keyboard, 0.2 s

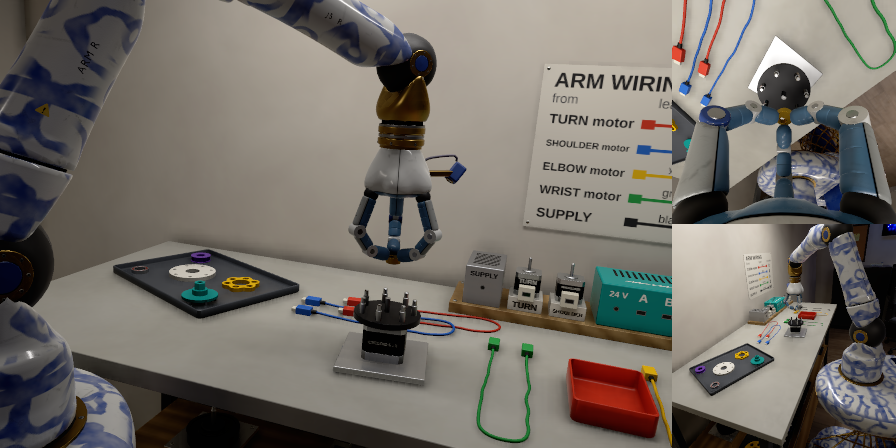R 89 198 716, 2 100 1, -12 1 -99, 14, tips 0 -15 132, 13 9 132, -12 7 132. Base. Camera 346, 1 21 98, 100 -6 0

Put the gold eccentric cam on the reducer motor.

> f5 x14
